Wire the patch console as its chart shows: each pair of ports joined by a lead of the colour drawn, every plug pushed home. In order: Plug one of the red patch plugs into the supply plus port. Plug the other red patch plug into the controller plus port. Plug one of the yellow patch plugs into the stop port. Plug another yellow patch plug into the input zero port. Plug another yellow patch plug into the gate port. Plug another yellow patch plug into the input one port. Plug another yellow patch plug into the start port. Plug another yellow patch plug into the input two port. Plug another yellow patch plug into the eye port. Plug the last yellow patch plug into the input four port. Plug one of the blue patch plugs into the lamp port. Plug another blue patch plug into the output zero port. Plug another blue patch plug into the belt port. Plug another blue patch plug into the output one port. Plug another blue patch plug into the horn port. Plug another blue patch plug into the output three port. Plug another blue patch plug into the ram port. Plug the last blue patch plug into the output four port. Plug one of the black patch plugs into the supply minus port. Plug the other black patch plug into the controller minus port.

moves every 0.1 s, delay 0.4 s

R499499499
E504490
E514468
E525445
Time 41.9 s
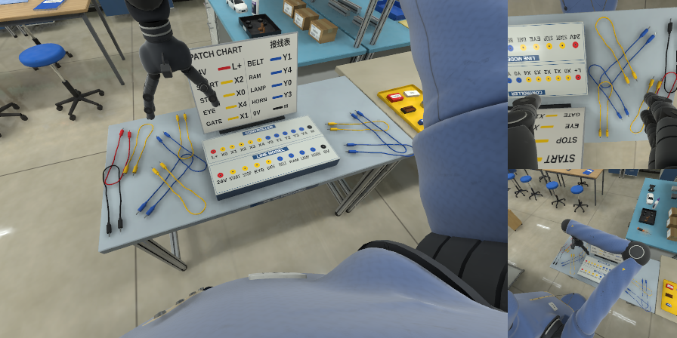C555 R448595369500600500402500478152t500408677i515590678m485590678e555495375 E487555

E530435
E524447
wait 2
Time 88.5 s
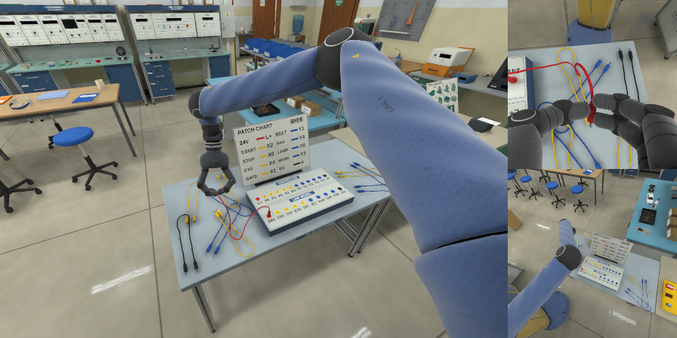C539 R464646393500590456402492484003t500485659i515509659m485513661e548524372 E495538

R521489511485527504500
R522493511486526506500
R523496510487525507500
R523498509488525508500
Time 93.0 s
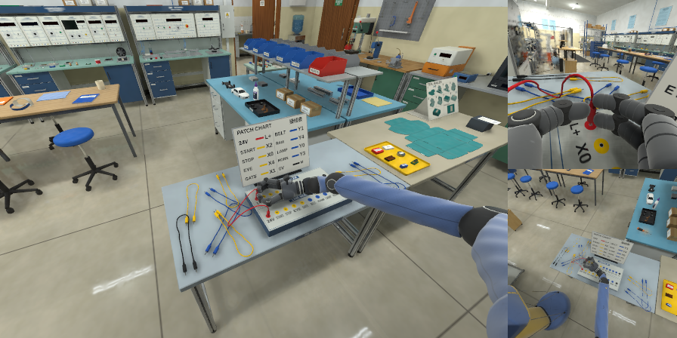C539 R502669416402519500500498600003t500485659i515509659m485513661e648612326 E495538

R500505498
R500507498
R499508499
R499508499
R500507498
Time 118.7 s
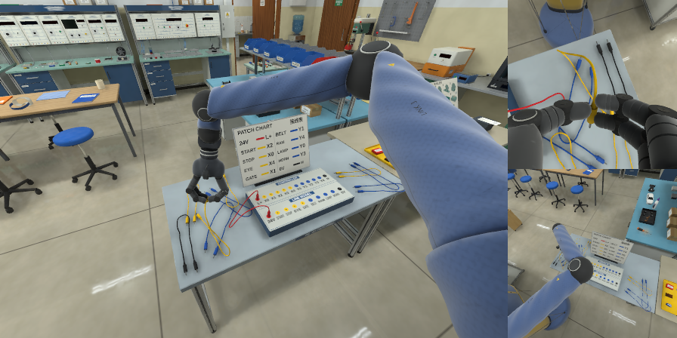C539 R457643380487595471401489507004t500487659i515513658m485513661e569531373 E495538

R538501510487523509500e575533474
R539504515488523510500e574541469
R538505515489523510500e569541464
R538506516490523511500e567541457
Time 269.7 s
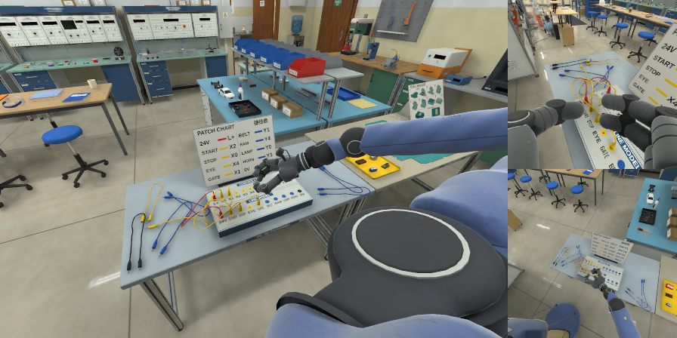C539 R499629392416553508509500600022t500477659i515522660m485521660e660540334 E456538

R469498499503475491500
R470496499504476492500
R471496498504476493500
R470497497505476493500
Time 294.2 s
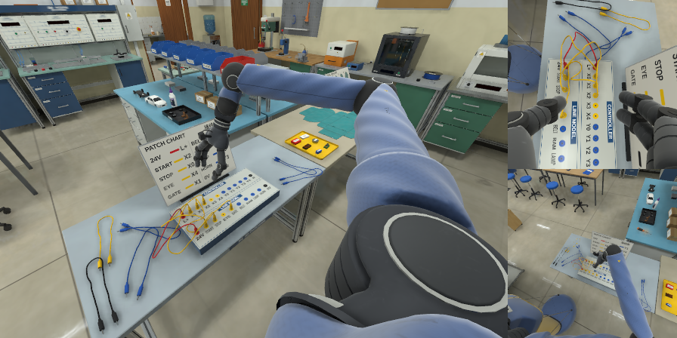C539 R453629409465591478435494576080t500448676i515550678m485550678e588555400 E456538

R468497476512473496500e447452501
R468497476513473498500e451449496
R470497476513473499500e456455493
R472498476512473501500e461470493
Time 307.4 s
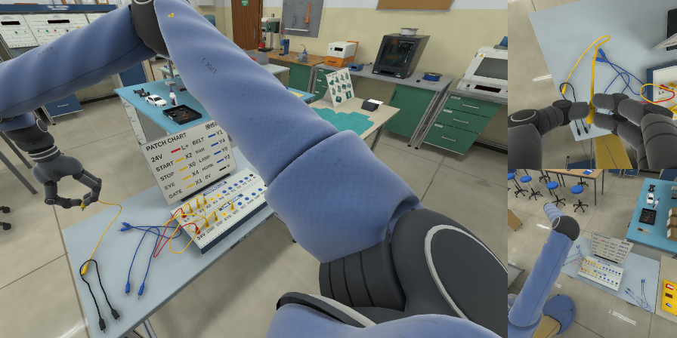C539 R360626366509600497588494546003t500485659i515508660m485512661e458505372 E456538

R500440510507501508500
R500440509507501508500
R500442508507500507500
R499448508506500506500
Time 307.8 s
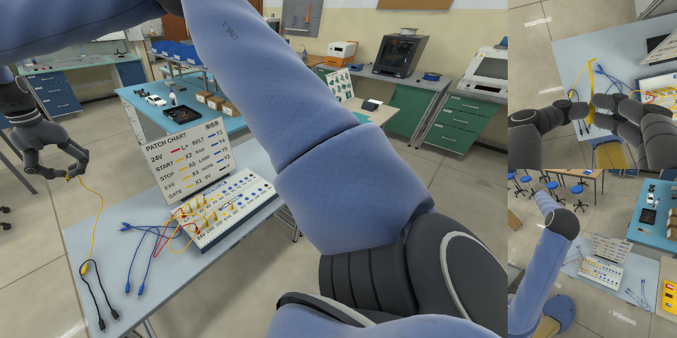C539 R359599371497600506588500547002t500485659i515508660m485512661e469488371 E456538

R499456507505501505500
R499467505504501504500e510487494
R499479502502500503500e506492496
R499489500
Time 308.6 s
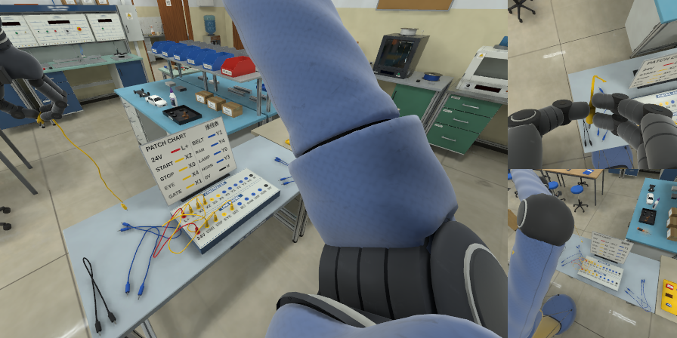C539 R358559379479595522588509546002t500485659i515508660m485512661e485468365 E456538

hold
hold
R501499497
hold
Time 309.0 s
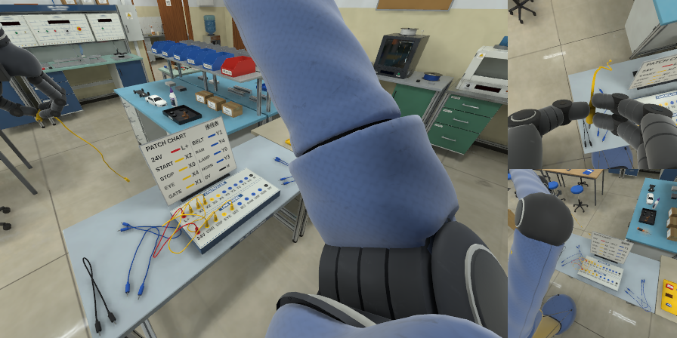C539 R358558379479595522588509546002t500485659i515508660m485512661e486468365 E456538

R500498498
hold
hold
hold
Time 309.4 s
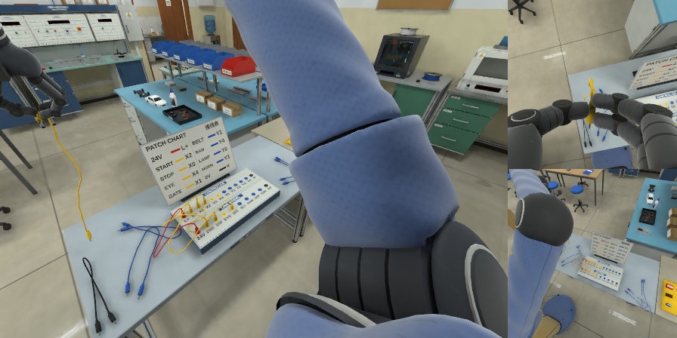C539 R358558379479595522588509546002t500485659i515508660m485512661e486468365 E456538

hold
hold
hold
hold
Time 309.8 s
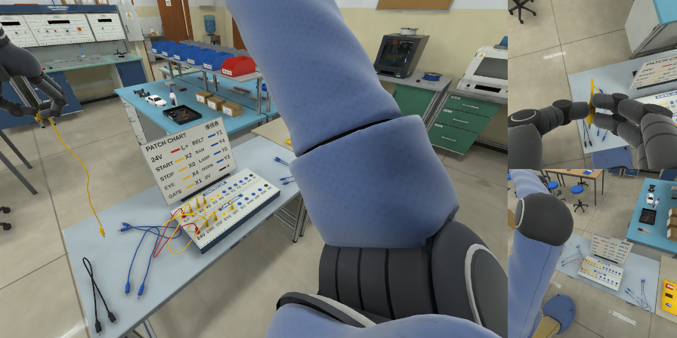C539 R358558379479595522588509546002t500485659i515508660m485512661e486468365 E456538

hold
hold
hold
hold
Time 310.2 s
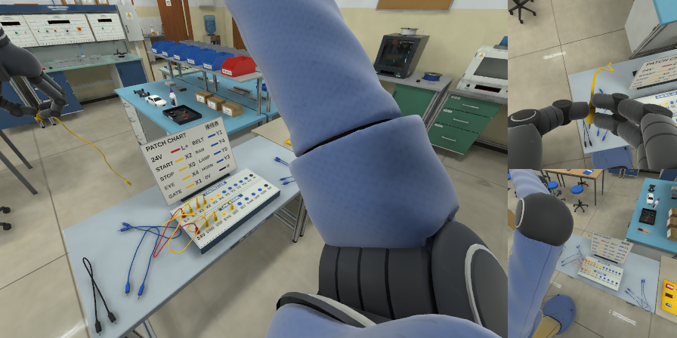C539 R358558379479595522588509546002t500485659i515508660m485512661e486468365 E456538

hold
hold
hold
hold
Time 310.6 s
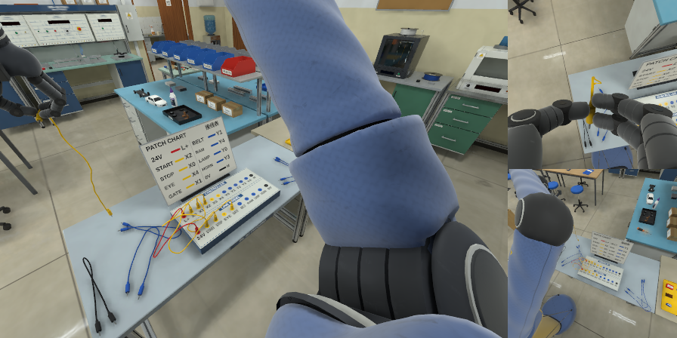C539 R358558379479595522588509546002t500485659i515508660m485512661e486468365 E456538

hold
hold
hold
hold
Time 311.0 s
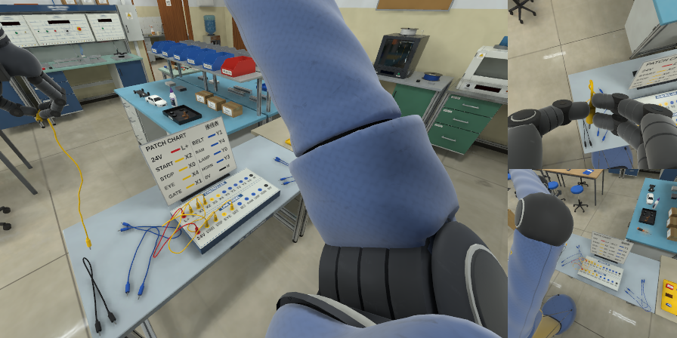C539 R358558379479595522588509546002t500485659i515508660m485512661e486468365 E456538

hold
hold
hold
hold
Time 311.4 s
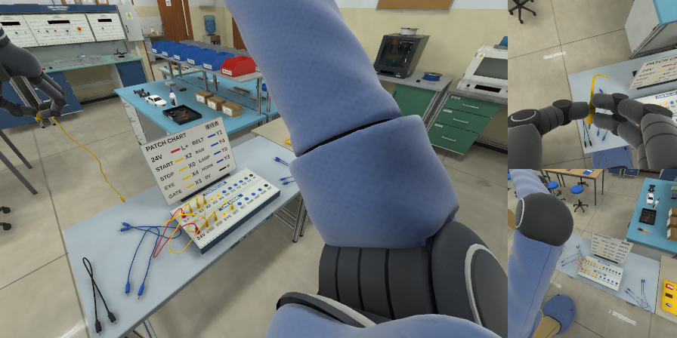C539 R358558379479595522588509546002t500485659i515508660m485512661e486468365 E456538

hold
hold
hold
hold
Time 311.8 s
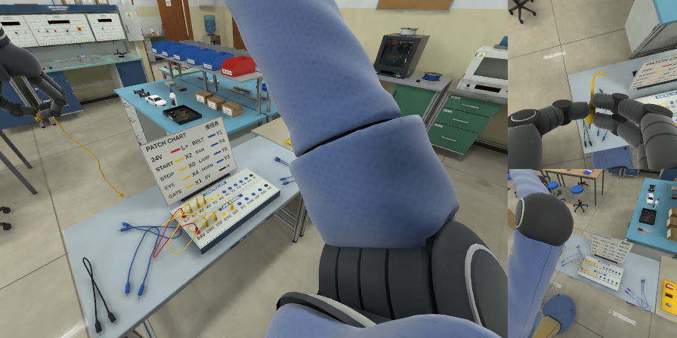C539 R358558379479595522588509546002t500485659i515508660m485512661e486468365 E456538

hold
hold
hold
hold
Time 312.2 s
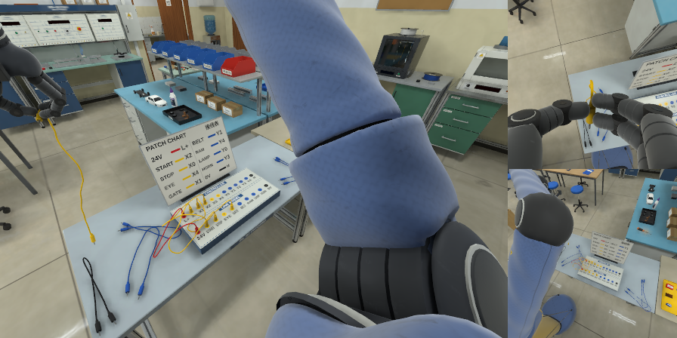C539 R358558379479595522588509546002t500485659i515508660m485512661e486468365 E456538

hold
hold
hold
hold
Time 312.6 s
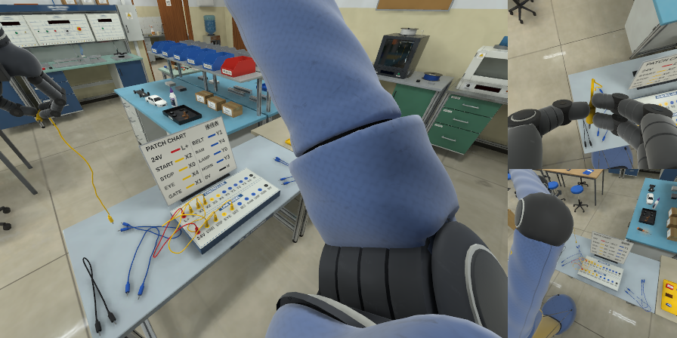C539 R358558379479595522588509546002t500485659i515508660m485512661e486468365 E456538

hold
hold
hold
hold
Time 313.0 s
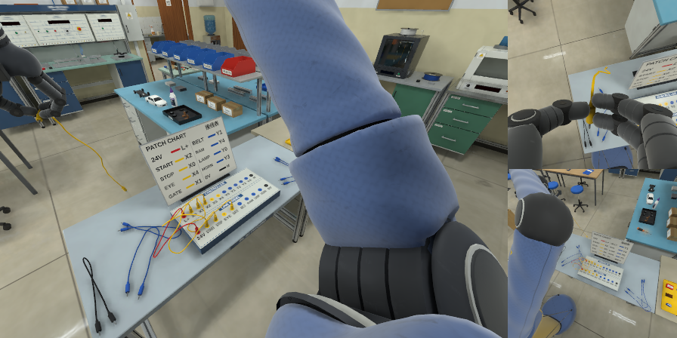C539 R358558379479595522588509546002t500485659i515508660m485512661e486468365 E456538

hold
hold
hold
hold
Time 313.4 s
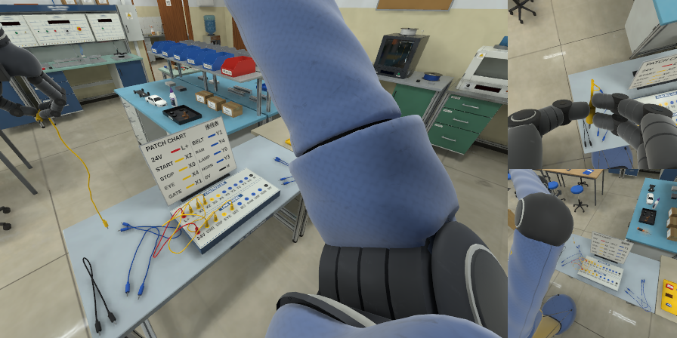C539 R358558379479595522588509546002t500485659i515508660m485512661e486468365 E456538

hold
hold
hold
hold
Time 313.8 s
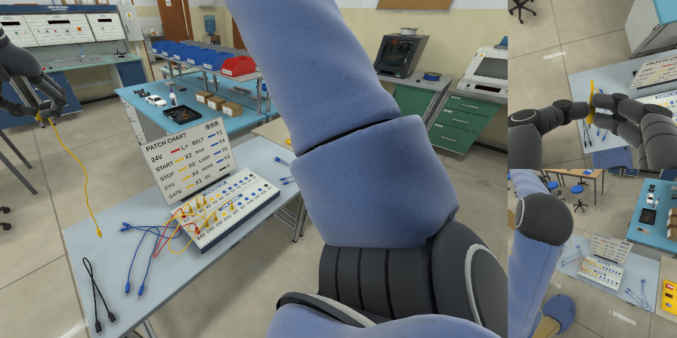C539 R358558379479595522588509546002t500485659i515508660m485512661e486468365 E456538

hold
hold
hold
hold
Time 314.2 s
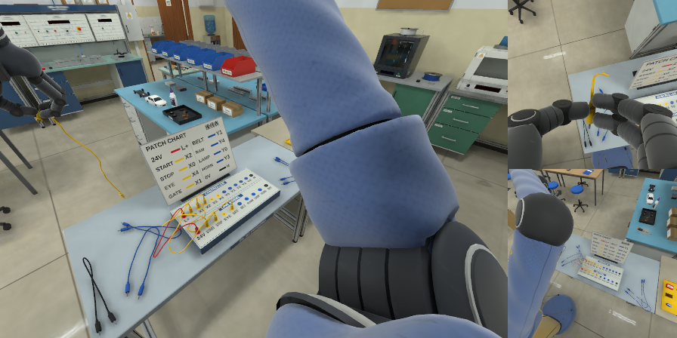C539 R358558379479595522588509546002t500485659i515508660m485512661e486468365 E456538

hold
hold
hold
hold
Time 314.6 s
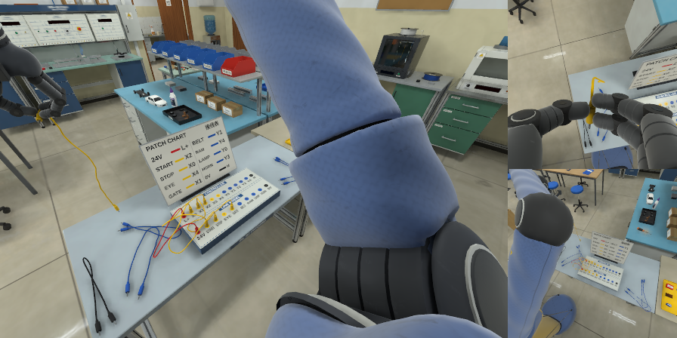C539 R358558379479595522588509546002t500485659i515508660m485512661e486468365 E456538

hold
hold
hold
hold
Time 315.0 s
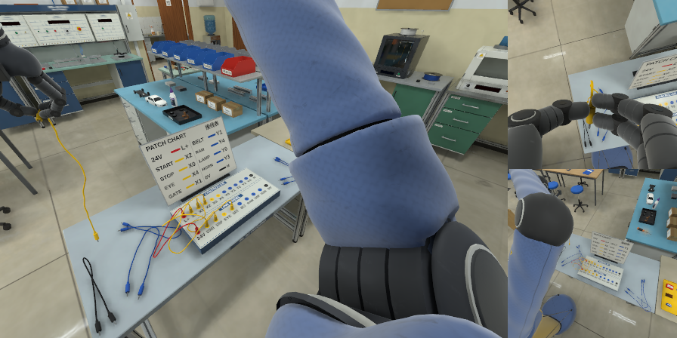C539 R358558379479595522588509546002t500485659i515508660m485512661e486468365 E456538

hold
hold
hold
hold
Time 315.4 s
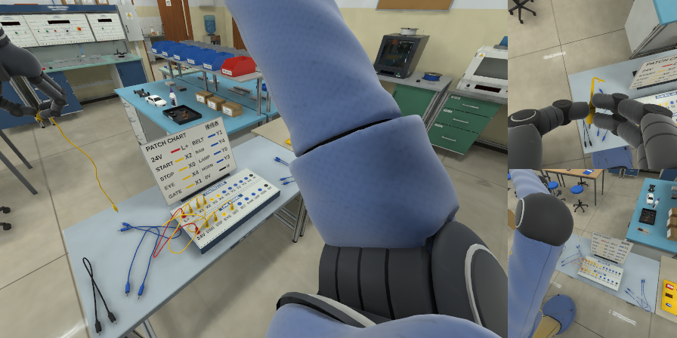C539 R358558379479595522588509546002t500485659i515508660m485512661e486468365 E456538

hold
hold
hold
hold
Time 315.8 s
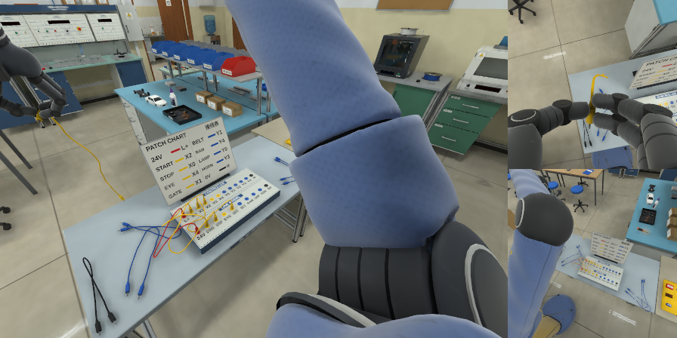C539 R358558379479595522588509546002t500485659i515508660m485512661e486468365 E456538

hold
hold
hold
hold
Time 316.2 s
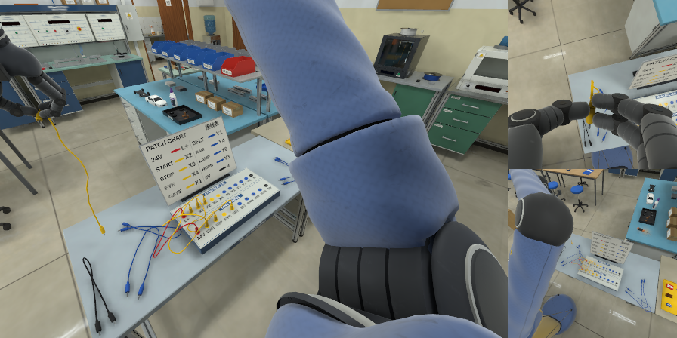C539 R358558379479595522588509546002t500485659i515508660m485512661e486468365 E456538

hold
hold
hold
hold
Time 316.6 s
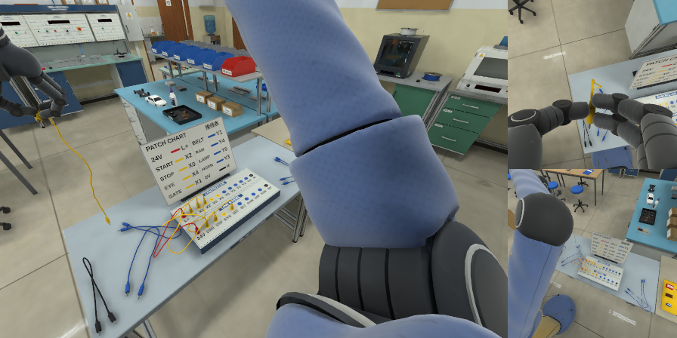C539 R358558379479595522588509546002t500485659i515508660m485512661e486468365 E456538

hold
hold
hold
hold
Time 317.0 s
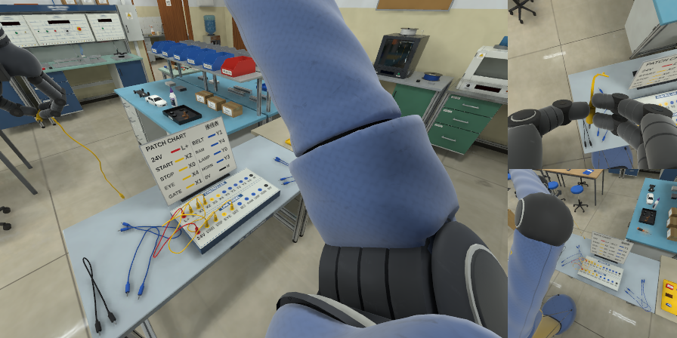C539 R358558379479595522588509546002t500485659i515508660m485512661e486468365 E456538

R501499495500504500500
R502499492500508500500
R502499488500514500500e491491486
R504499484500520500500e487485477
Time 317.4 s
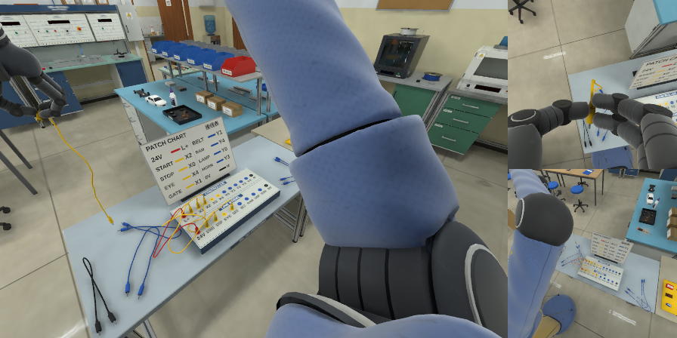C539 R358558379479595522588509546002t500485659i515508660m485512661e486468365 E456538

R505498479501526500500t500512493m500489495e482482470
R506500478501530500500t500514492i500490494m500488494e478482465
R506500478500531500500t500515491m500486493e476484463
R506501479500531499500t500516490i500488493e475488463
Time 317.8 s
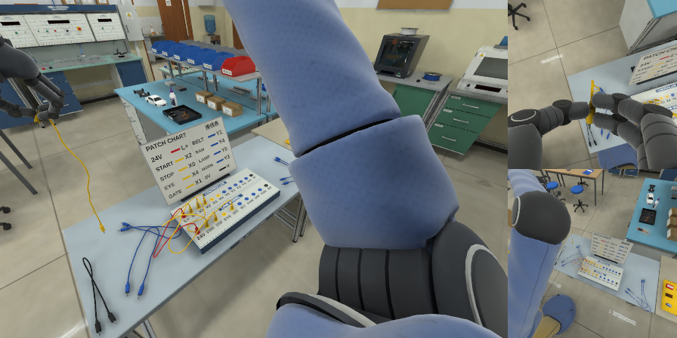C539 R359558376482595524593509535002t500485659i515508660m485512661e484466362 E456538

R506500480500531499500m500485492e474490462
R506500480500532500500e475494466
R506501479500532500500e475497470
R506501479500531499500e476499471
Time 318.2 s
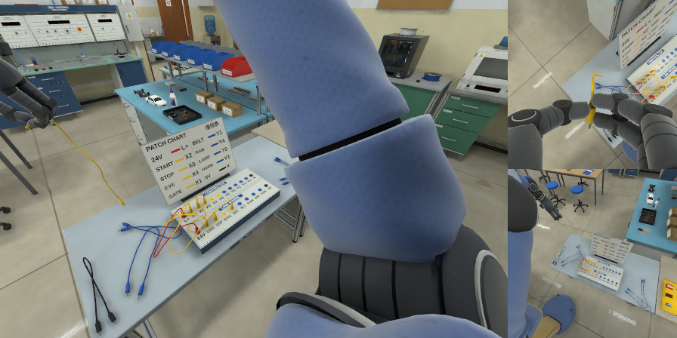C539 R362559368493595530599509492002t500485660i515508660m485512661e476457347 E456538

R506501479500531499500e477499470
R507502481500531499500e479500472
R507504485500531499500e481503478
R507506489500531499500e482506483
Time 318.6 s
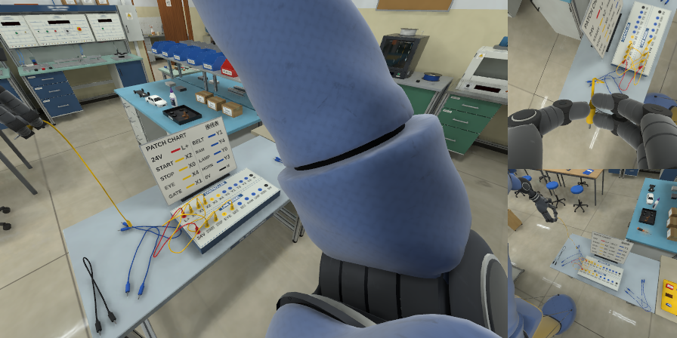C539 R365559360508595530584509447002t500485660i515508661m485512661e467453333 E456538

R508510495500531499500e484511494
R510514499500531499500e486512501
R510516503500531499500e488514508
R510516503500531499500e491514512
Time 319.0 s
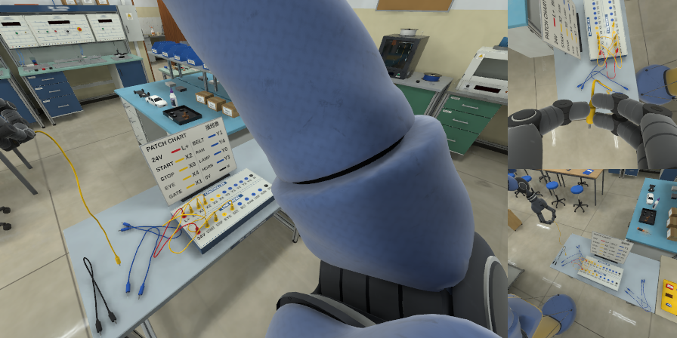C539 R368561353521595523551509414002t500485660i515508661m485512661e460452321 E456538

R510516504499531499500e494515519
R510516503499531499500e498515524
R510517504499531499500e503517533
R510516504499531499500e508518538
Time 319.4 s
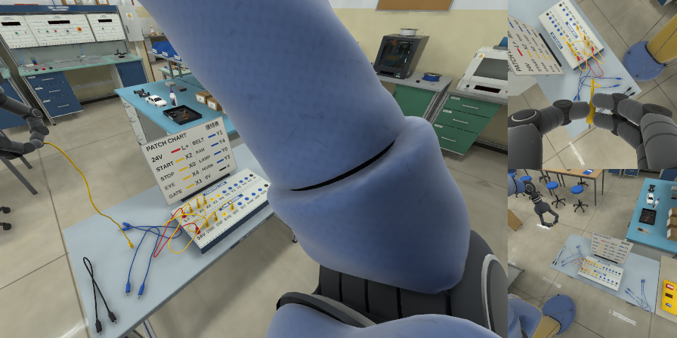C539 R373567352530595510505509401002t500485660i515508661m485512661e456455321 E456538

R510516504499531499500e514518542
R510517503499532499500e519523549
R511516502499531499500e525529556
R512517503499532500500e532534561
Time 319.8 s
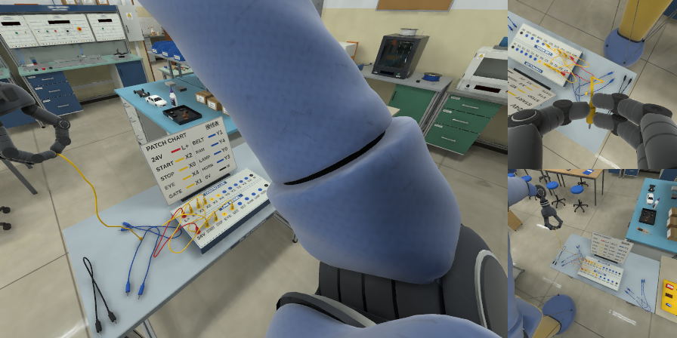C539 R377575354533594494459508409002t500485660i515508661m485512661e457461332 E456538

R511517503498532500500e536536559
R511517503498531500500
R511517503499531500500
R511517503499531500500
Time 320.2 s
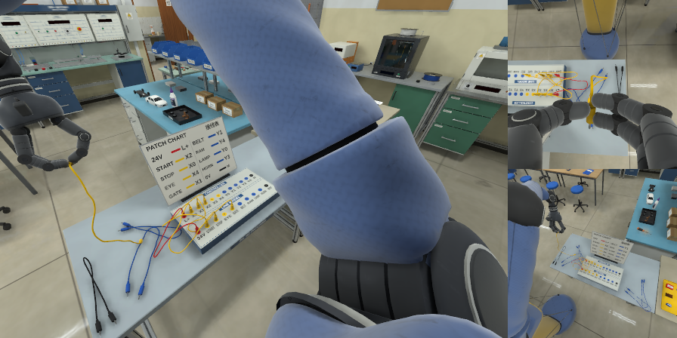C539 R381583355527594478422509439002t500485660i515508661m485512661e467470354 E456538

R511517503498532501500e547542544
R511516503498532501500e548541539
R512515502498531501500e547540534
R511516502498531501500e546544531
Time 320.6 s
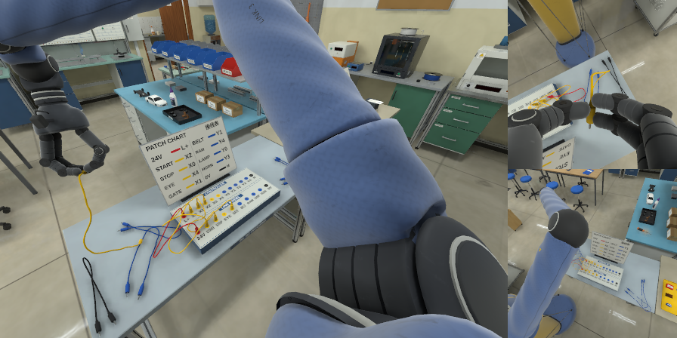C539 R385590357516593468403508476002t500485660i515508661m485512661e484485378 E456538

R514517503498531502500e550546528
R518518504497530503500e554542523
R523517506495526506500
R527516509494522508500
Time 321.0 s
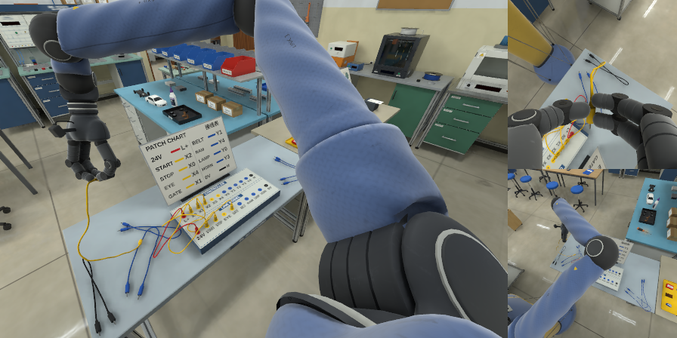C539 R390599359496592462405508529002t500485660i515508661m485512661e504502394 E456538

R529516511493520509500
R530517511493517510500
R531517512493515511500e576538499
R531516512494514512500
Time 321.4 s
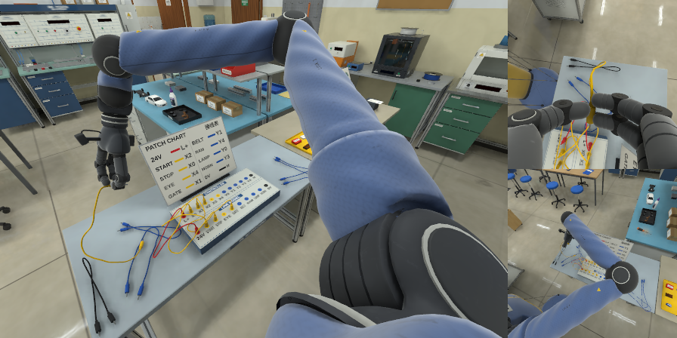C539 R395606361478591464424507564002t500485660i515508661m485512661e528520404 E456538

R532515512495514513500
R533515512495513513500
R533516513496512513500
R534518515496511515500
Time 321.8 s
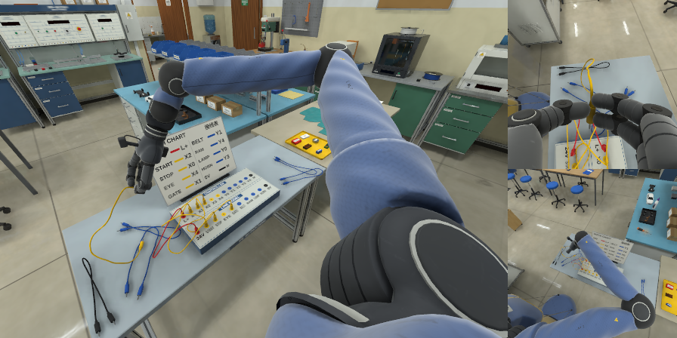C539 R409614367453581465447505584002t500485660i515508661m485512661e558537407 E456538

R536520516496509516500
R538523519497507517500
R542527524497505520500
R546530529496502522500
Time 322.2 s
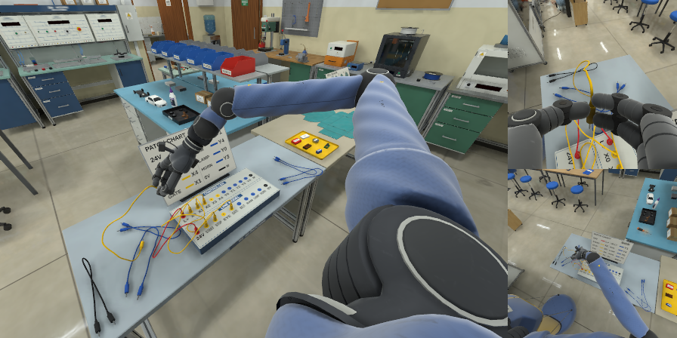C539 R421620372435570471462503592002t500485660i515508661m485512661e589551400 E456538

R546532531497501523500
R541534528497500522500
R533536523498499517500
R524538516499499513500
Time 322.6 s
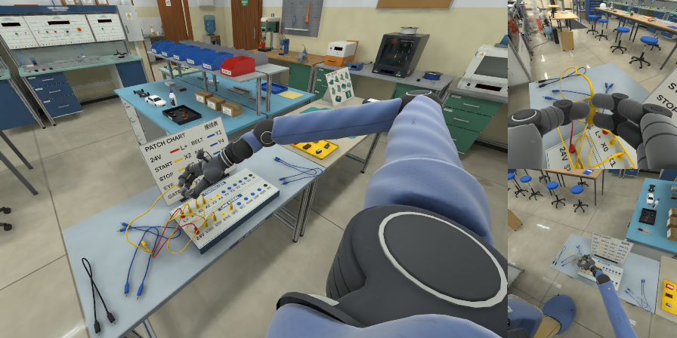C539 R438631383415548477475501597002t500486660i515508661m485512661e616561385 E456538

R514539507500500508500e483512513
R509538499500500504500
R506529494
R508522489t500513492i500491494m500488494
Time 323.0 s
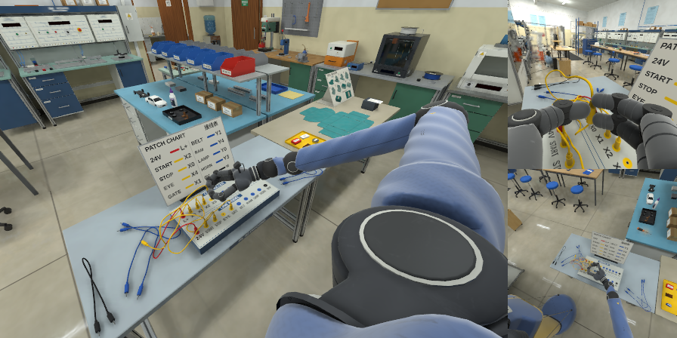C539 R455645396405521476475498597002t500486660i515508661m485511661e625565378 E456538

R508511488t500512492m500489494
R508505489
R507501492
R504499495
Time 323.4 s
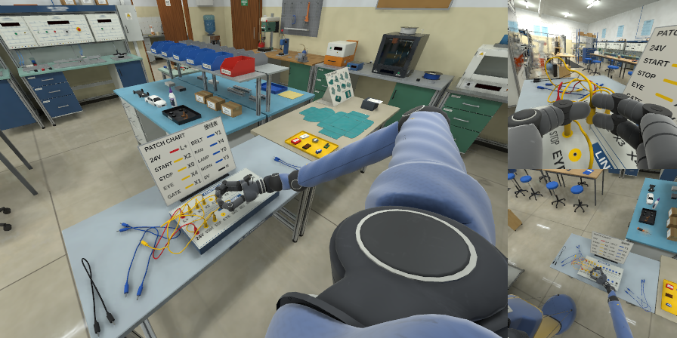C539 R460659397404513476475497597002t500486660i515508661m485511661e619570382 E456538

R502498497
hold
hold
hold
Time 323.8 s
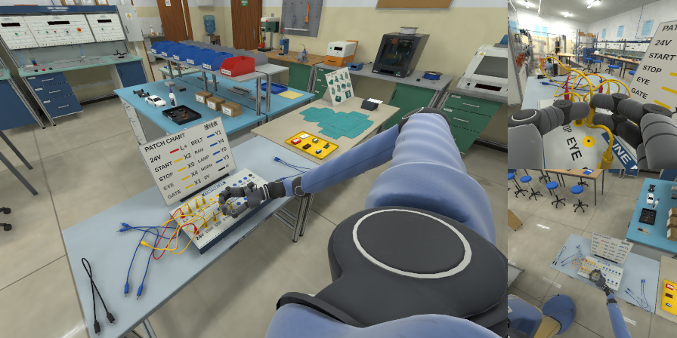C539 R464664393404513476475497597002t500485660i515508661m485511661e620570381 E456538

hold
hold
R496498503
R492498508
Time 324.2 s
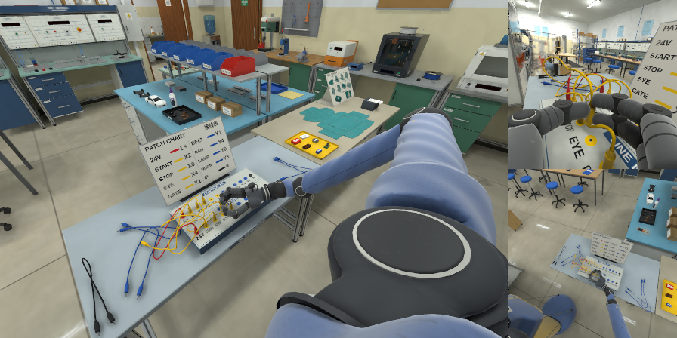C539 R465664393404513476475497597002t500485660i515508661m485511661e621570381 E456538

R489499512499500500500
R489500513
R490502511
R493505507
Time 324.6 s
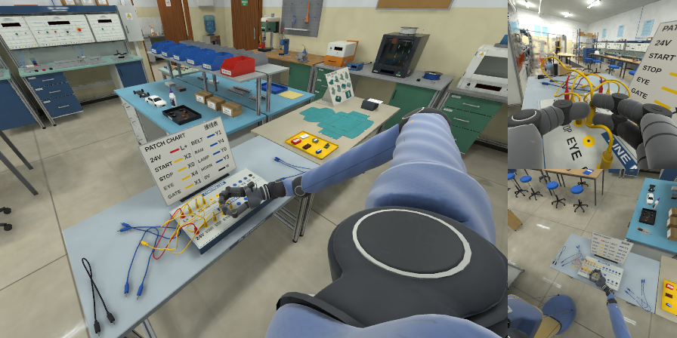C539 R464664393404513476475497597002t500485660i515508661m485511661e620570381 E456538

R498507502
R502508497500501500500
R506505493
R508501491
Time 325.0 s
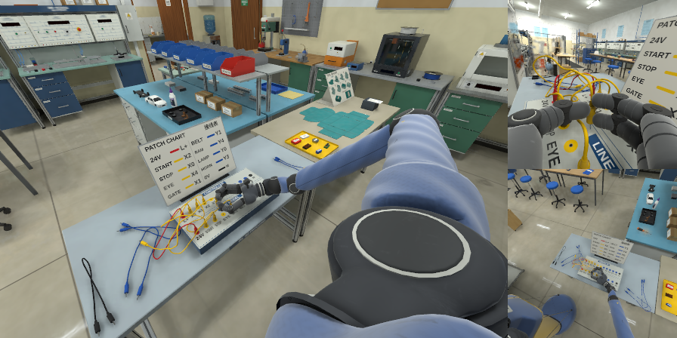C539 R459665399404513475475498597002t500485660i515508661m485511661e616572384 E456538

R509499490
R509498488
R509498489
R507499492
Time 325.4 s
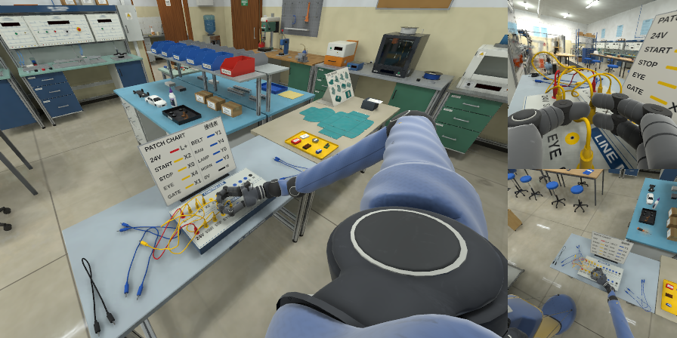C539 R461668398404513476476498597002t500485660i515508661m485511661e614574385 E456538

R504499495
hold
R500498498
hold
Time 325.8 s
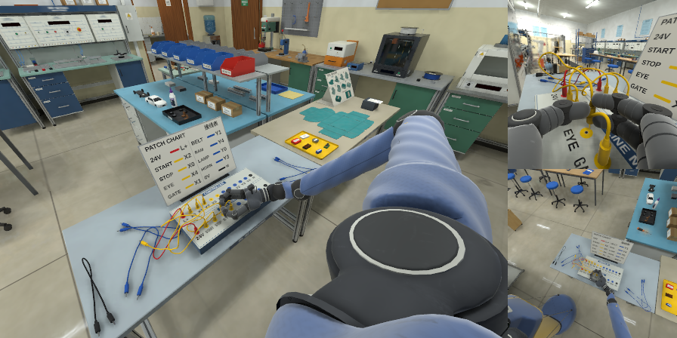C539 R464668394404513476476498597002t500485660i515508661m485511661e618572383 E456538

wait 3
R500499499499500499500
R500500499
R500500499
R500501499
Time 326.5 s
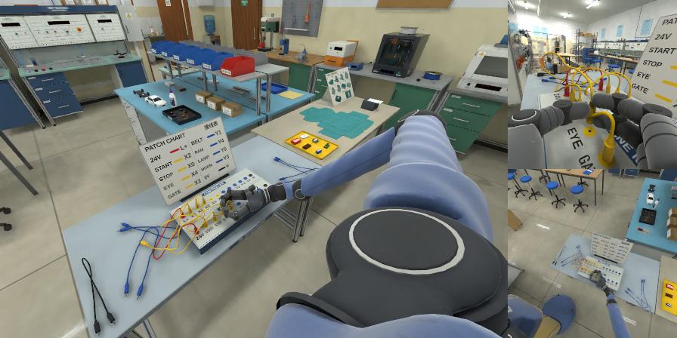C539 R465668394404513476476498597002t500485660i515508661m485511661e619572382 E456538

R500501499
R500501499
R500501499e495499504
Re495501503
